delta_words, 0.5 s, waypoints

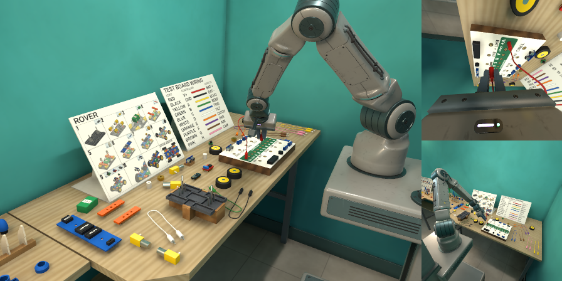R 204 458 1181, 20 81 56, -95 1 32, 10. Base. Camera 609, 1 38 93, 100 -2 0

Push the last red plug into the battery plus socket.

R right 6 down 57 away 14 tipaway 5 ccw 1 tipright 1 close 10
